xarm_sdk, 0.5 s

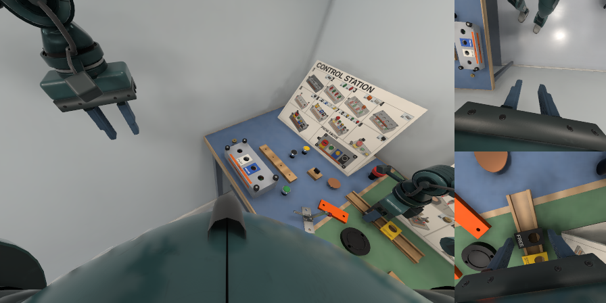R 303 -485 884, 0 0 -100, 46 -89 0, 70. L 362 216 1194, 0 0 -100, -34 94 0, 33. Base. Head 0 50. Camera 106 0 1430, 64 0 -77, 0 -100 0
right.set_servo_cartesian([303.1, -484.7, 883.7, 179.9, -0.1, 27.6])
right.set_gripper_position(541)
left.set_servo_cartesian([362.1, 215.7, 1193.9, 179.8, -0.2, -160.0])
left.set_gripper_position(259)
base.move(0.0, 0.0, 0.0)
head.move(0.0, 50.1)

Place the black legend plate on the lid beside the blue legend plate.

right.set_servo_cartesian([303.2, -484.7, 883.9, 179.9, -0.1, 27.6])
right.set_gripper_position(340)
left.set_servo_cartesian([362.2, 215.9, 1194.1, 179.8, -0.2, -160.0])
head.move(-0.1, 50.0)
